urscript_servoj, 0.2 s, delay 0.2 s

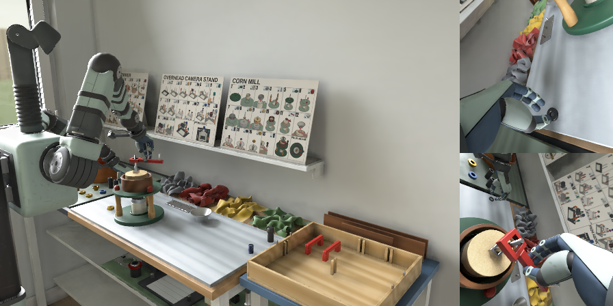R joints 155 -6 41 111 21 -6 -9, 475 37 258, 9 -11 -99, 84 54 1, 10, tips 12 28 104, 21 50 105, 6 51 105, -8 36 47. L joints 108 52 34 77 12 -27 -93, 562 347 47, 0 0 -100, -71 70 -1, 16, tips 13 -25 105, 20 -54 106, 5 -53 106, -8 -34 56. Torso joints 788. Base. Camera -375 -1211 657, 70 66 -25, 68 -73 -1
servoj([2.7027, -0.0992, 0.7190, 1.9416, 0.3633, -0.1029, -0.1647]) # right
rq_move(223) # right
set_thumb([0.012, 0.028, 0.104]) # right
set_index([0.021, 0.050, 0.105]) # right
set_middle([0.006, 0.051, 0.105]) # right
set_ring([-0.008, 0.036, 0.047]) # right
servoj([1.8892, 0.9149, 0.5977, 1.3450, 0.2030, -0.4632, -1.6193]) # left
rq_move(205) # left
set_thumb([0.013, -0.025, 0.105]) # left
set_index([0.020, -0.054, 0.106]) # left
set_middle([0.005, -0.053, 0.106]) # left
set_ring([-0.008, -0.034, 0.056]) # left
set_torso([0.788])
set_base([0.000, 0.000, 0.0000])

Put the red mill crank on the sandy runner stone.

servoj([2.6819, -0.1103, 0.7126, 1.9459, 0.3608, -0.0750, -0.1608]) # right
rq_move(255) # right
set_thumb([0.015, 0.049, 0.095]) # right
set_index([0.019, 0.040, 0.101]) # right
set_middle([0.005, 0.039, 0.100]) # right
rq_move(204) # left
set_thumb([0.013, -0.024, 0.105]) # left
set_index([0.019, -0.054, 0.106]) # left
set_base([0.000, 0.000, 0.0001])
